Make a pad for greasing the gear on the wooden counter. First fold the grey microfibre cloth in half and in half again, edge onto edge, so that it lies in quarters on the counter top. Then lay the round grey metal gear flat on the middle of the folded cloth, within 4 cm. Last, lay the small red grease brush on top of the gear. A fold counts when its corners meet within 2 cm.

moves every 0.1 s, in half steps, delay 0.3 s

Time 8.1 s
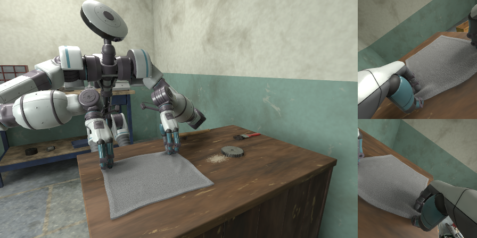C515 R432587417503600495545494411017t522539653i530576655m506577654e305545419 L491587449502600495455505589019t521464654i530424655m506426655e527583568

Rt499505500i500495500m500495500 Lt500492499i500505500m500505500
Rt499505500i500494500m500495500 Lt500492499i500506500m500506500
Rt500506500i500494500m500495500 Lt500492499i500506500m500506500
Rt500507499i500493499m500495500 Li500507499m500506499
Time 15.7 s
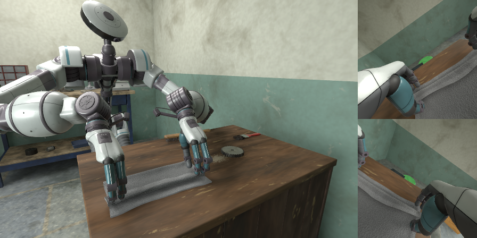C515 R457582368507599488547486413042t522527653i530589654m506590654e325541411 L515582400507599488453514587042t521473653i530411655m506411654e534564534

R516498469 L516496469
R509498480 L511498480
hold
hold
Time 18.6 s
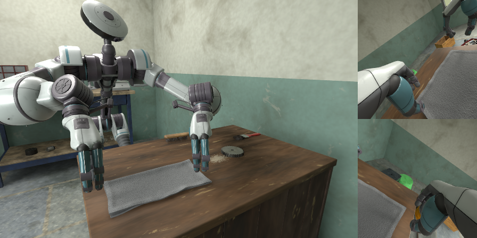C515 R444569361505599491545490411042t522527653i530589654m506590654e316533411 L518575395501599488503512599042t521473653i530411655m506411654e540555536

R453480505505502503500 L497498514502538500500
R453480505 L495496511502538500500
R453480505503502503500 L495496511502538500500
R453480507503502503500 L495498511502538500500
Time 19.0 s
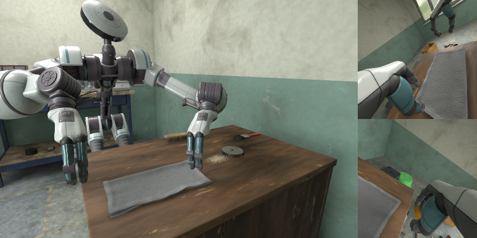C515 R435564363503600493545493411042t522527653i530589654m506590654e308530413 L517575398498599488530512595042t521473653i530411655m506411654e541552537

R455480507 L497498512502538500500
R457480506504500501500 L497498512502538500500
R460482504504500501500 L495496513502538500500
R464484503504502501500 L495498511504536501500
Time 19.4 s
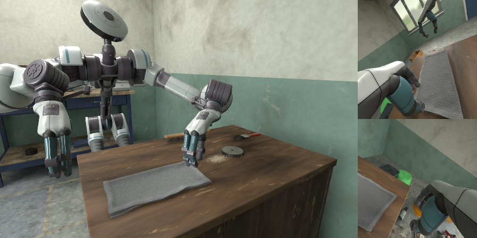C515 R425560364502600496544495410042t522527653i530589654m506590654e300526415 L516574400496599490554511583042t521473653i530411655m506411654e541551534

R468488504503502503500 L495498511504536499500e497482472
R473488501 L498498510502532499500
R477490502 L498498508502528499500
R479490503502500500500 L497498505502522500500
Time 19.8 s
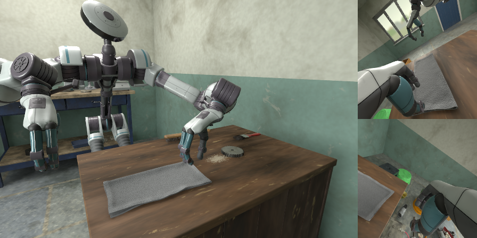C515 R417557365501600498543497410042t522527653i530589654m506590654e293523418 L515574403493599492574510566042t521473653i530411655m506411654e540550530

R483494502 L497500505502514500500
R491496502502500500500 L499500504502508500500
hold
L500500498500500500500
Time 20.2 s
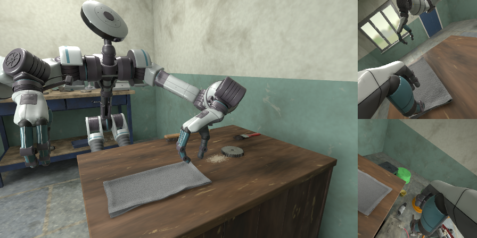C515 R411554366500600499543499410042t522527653i530589654m506590654e289521420 L514573405493600495586509549042t521473653i530411655m506411654e539547525

hold
L500504500
L500520502
L500540502500498500500
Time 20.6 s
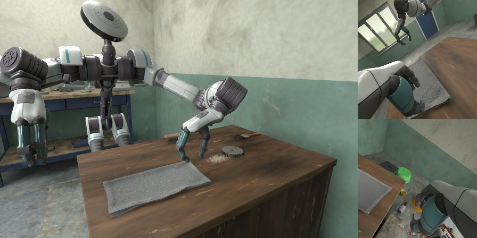C515 R410554366500600500543500410042t522527653i530589654m506590654e288521420 L514573405492600496588509547042t521473653i530411655m506411654e538547524

L500548502
L500544502500498500500
L498534500
L498526500
